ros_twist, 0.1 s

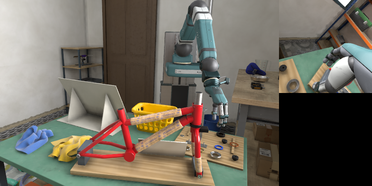R 692 63 924, 3 0 -100, 100 8 3, 58, tips 15 12 124, 21 84 125, 4 85 125. Base. Camera 1470 -212 1234, -97 -6 -26, -6 100 2

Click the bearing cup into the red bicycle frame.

twist: {linear: {x: -0.037, y: 0.029, z: -0.077}, angular: {x: 0.00, y: 0.00, z: 0.00}}
gripper: {position: 0.058}
thumb: {thumb_x: 0.000, thumb_y: 0.000, thumb_z: 0.000}
index: {index_x: 0.000, index_y: 0.000, index_z: 0.000}
middle: {middle_x: 0.000, middle_y: 0.000, middle_z: 0.000}
cmd_vel: {linear: {x: 0.000, y: 0.000}, angular: {z: 0.00}}
